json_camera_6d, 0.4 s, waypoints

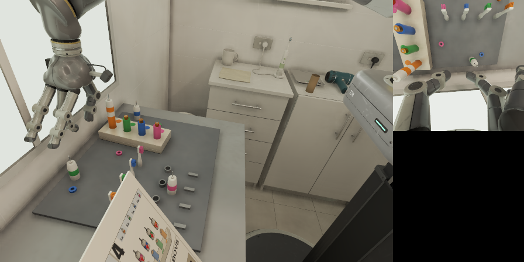R -311 -31 603, -11 84 54, -26 50 -83, 34, tips 0 -30 176, 30 124 158, 0 28 178, -30 124 157. Base. Camera 523, 10 -81 -58
{"arm": {"position": [-0.311, -0.031, 0.603], "rotation": [0.960, 0.230, -0.163, -0.260, 0.498, -0.827], "gripper": 0.034, "thumb": [0.000, -0.030, 0.176], "index": [0.030, 0.124, 0.158], "middle": [0.000, 0.028, 0.178], "ring": [-0.030, 0.124, 0.157]}, "base": [0.000, 0.000, 0.000]}

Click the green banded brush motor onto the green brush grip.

{"arm": {"position": [-0.338, 0.049, 0.581], "rotation": [0.960, 0.232, -0.160, -0.258, 0.496, -0.829], "gripper": 0.034, "thumb": [0.000, -0.030, 0.176], "index": [0.030, 0.124, 0.157], "middle": [0.000, 0.028, 0.178], "ring": [-0.030, 0.124, 0.157]}, "base": [0.000, 0.000, 0.000]}
